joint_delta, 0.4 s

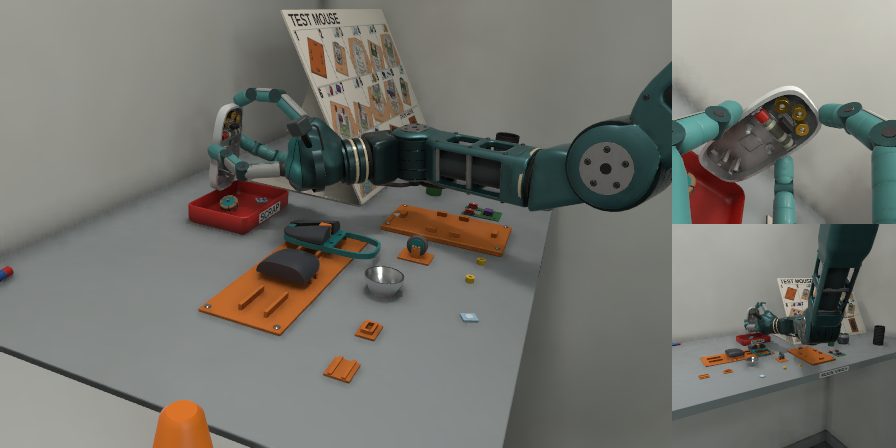R joints 62 24 61 83 -58 -21, 504 -481 107, 75 -65 12, -64 -68 37, 64, tips 0 -48 152, 36 21 153, -27 16 154. Torso joints 663. Base. Camera 633 317 307, -31 -87 -38, -95 30 8

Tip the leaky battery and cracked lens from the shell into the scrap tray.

R500507464544504433485t500512498i491494498m509495497
